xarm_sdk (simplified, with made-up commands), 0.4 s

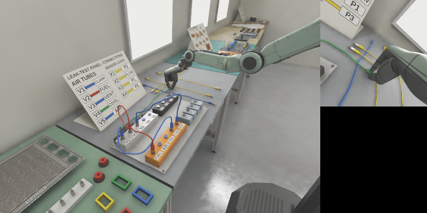R 845 -137 871, 4 0 -100, 100 -5 4, 0, tips 19 41 149, 22 66 151, 8 53 79, -13 50 71. Base. Camera 322 808 1410, 45 -70 -55, -85 -53 -2
arm.set_servo_cartesian([844.5, -136.5, 870.8, 178.0, -0.1, 87.3])
arm.set_gripper_position(0)
arm.move_thumb(19.0, 41.0, 148.8)
arm.move_index(21.7, 66.2, 150.9)
arm.move_middle(8.3, 53.0, 78.9)
arm.move_ring(-13.5, 50.4, 70.7)
base.move(0.0, 0.0, 0.0)

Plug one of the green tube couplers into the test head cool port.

arm.set_servo_cartesian([823.5, -134.4, 869.2, 178.2, 0.1, 70.2])
arm.move_thumb(19.5, 48.2, 147.0)
arm.move_index(22.7, 59.0, 148.7)
arm.move_middle(8.3, 53.0, 78.7)
arm.move_ring(-13.5, 49.7, 71.1)
